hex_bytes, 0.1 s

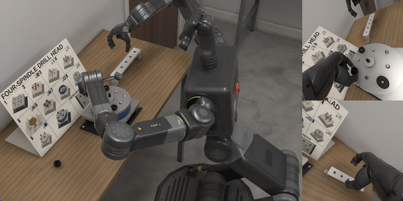R -142 1209 1633, -1 100 -1, -88 0 47, 59, tips 15 10 124, 24 84 125, 6 84 125, -10 40 66, -22 39 60. L -234 1261 1348, 0 100 0, 32 0 -95, 12, tips 15 -28 124, 15 -64 125, 7 -44 75, -10 -41 67, -21 -40 60. Camera 1391, 0 68 73, 100 0 0

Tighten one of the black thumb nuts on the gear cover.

800800800800800800623800800800800800800800800800800800800800800800800800800800800800FFF7EA7F380180F8077FB800800800800800800800800800
